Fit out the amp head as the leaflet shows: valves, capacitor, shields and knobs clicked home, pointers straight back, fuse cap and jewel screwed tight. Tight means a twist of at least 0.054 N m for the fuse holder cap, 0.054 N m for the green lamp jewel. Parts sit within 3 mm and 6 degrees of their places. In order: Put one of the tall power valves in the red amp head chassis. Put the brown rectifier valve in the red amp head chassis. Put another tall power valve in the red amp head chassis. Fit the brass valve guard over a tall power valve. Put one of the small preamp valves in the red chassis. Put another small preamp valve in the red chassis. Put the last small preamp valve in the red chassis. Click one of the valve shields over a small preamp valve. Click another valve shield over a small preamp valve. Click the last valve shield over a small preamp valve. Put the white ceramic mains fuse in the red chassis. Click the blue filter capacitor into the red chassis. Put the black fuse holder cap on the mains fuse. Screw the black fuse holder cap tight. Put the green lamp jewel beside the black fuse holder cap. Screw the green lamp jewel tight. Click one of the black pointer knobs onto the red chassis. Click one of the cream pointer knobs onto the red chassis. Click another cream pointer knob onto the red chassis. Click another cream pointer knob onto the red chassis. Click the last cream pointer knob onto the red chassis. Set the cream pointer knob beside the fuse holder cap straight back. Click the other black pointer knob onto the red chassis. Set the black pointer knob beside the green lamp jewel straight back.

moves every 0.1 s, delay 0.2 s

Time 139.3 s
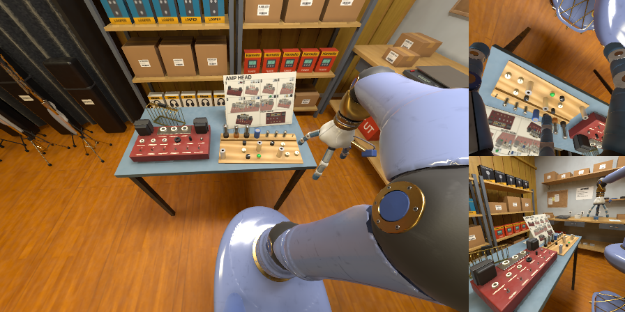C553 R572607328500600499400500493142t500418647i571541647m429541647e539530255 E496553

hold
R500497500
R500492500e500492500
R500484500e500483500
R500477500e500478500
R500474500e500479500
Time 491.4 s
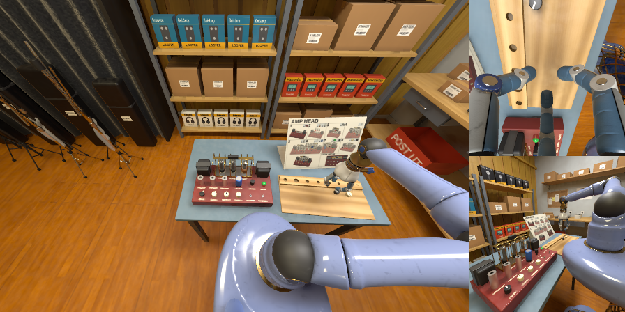C552 R617663335499600500447500415032t500476647i521512646m479512647e615582256 E500552

R551516503500512499500e507519512
R544524503500511499500e507520514
R535529503500510498500e506521513
R522528502500507498500e505519509
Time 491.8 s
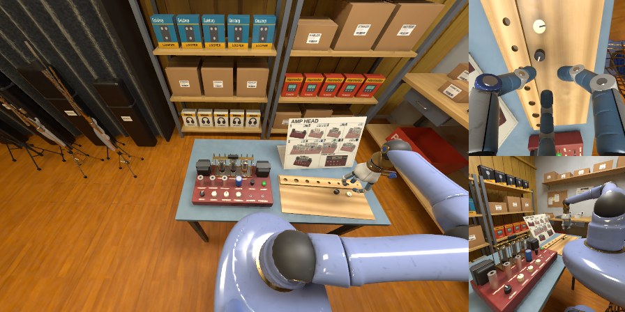C552 R640667336499600500431499428032t500476647i521512646m479512647e618589260 E500552

R510523502500504498500
R502514501
R500505501
hold
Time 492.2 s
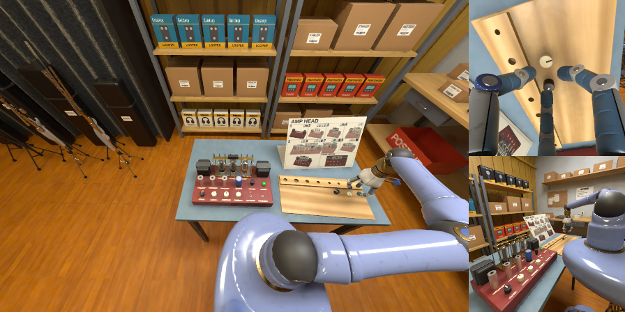C552 R650679337499600500424499435032t500476647i521512646m479512647e620597264 E500552

hold
hold
R500501500
R500509500t500498500i502501500m498501500
R500518500
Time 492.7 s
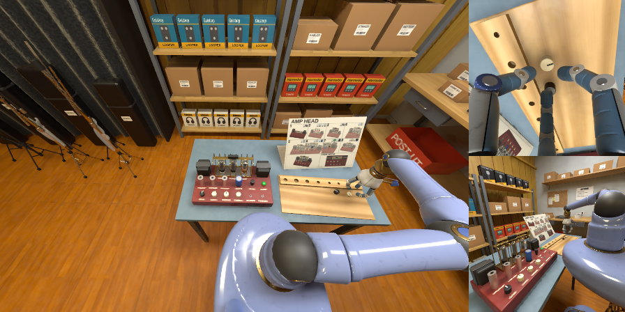C552 R650680337501600500423500436032t500476647i521512646m479512647e620597264 E500552

R500522499
R500522499
R500519499501500500500
R500514500
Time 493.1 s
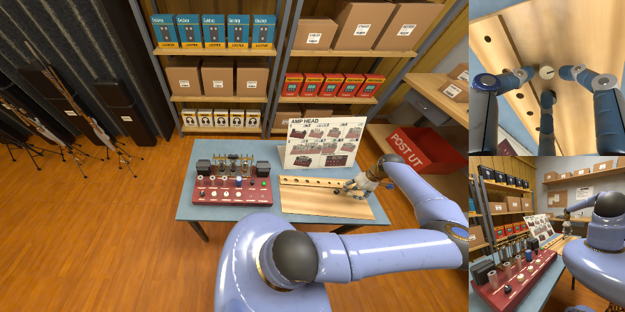C552 R650688336500600500423500436035t500474647i522513646m478513647e620600265 E500552

R500507500500500500500
hold
hold
hold
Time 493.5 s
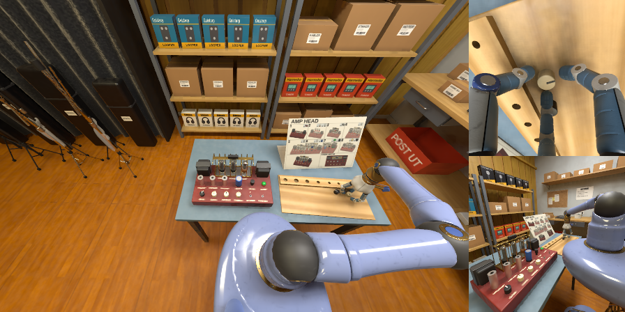C552 R650693337500600500423500436036t500474647i523513647m478513647e621603265 E500552

R500500500t500506500i496498500m504498500
hold
Rt500506500i496498500m504498500
Rt500506500i496498500m504498500
Rt500506500i496497500m504498500
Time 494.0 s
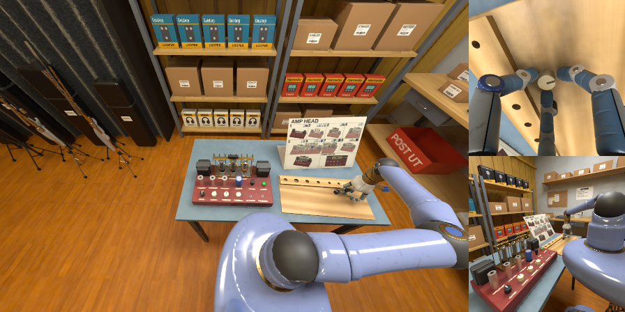C552 R650693337500600500423500436028t500479647i520511647m481511647e621604265 E500552

Rt500506500i496497500m504497500
Rt500503499i498499499m502498499
Rt500506496i492496496m508495496
Rt500510494i487493493m513493493
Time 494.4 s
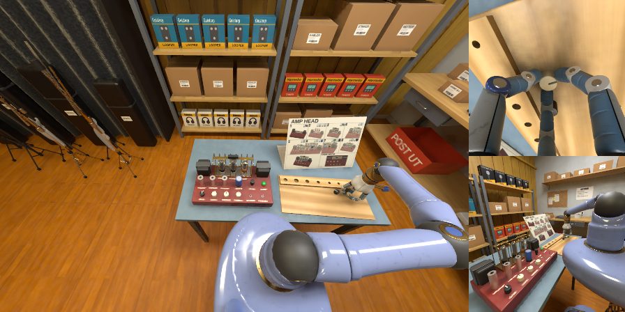C552 R650693337500600500423500436021t500484648i517510647m483510647e621604265 E500552

Rt500511494i486492492m514492492
hold
hold
R499487500500503500500e500496496
